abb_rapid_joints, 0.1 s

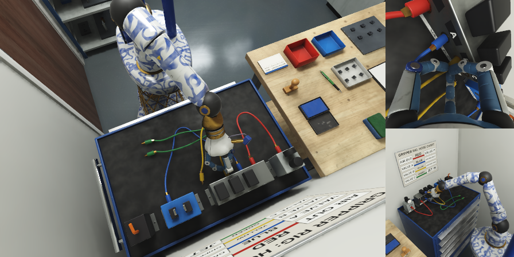R joints 20 31 38 95 -56 28 110, 693 62 52, 65 -1 -76, 38 -86 34, 3, tips 0 -11 134, 6 3 128, -9 7 134. Torso joints 489. Base. Camera 767 -82 786, -33 13 -94, 40 92 -1
MoveAbsJ [20.2,30.5,38.1,95.2,-56.3,28.3,110.5], vmax, fine, tool0;
g_MoveTo 3.0;
Set_thumb [0.0,-10.7,134.1];
Set_index [5.8,2.8,128.1];
Set_middle [-9.1,6.7,134.5];
Set_torso [489.3];
Set_base [0.0,0.0,0.0];

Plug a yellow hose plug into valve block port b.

MoveAbsJ [20.3,29.7,37.7,96.3,-56.6,27.1,111.0], vmax, fine, tool0;
g_MoveTo 0.0;
Set_thumb [0.0,-0.1,127.0];
Set_index [4.1,1.8,126.6];
Set_middle [5.3,-2.7,124.0];
Set_base [0.4,0.0,0.0];
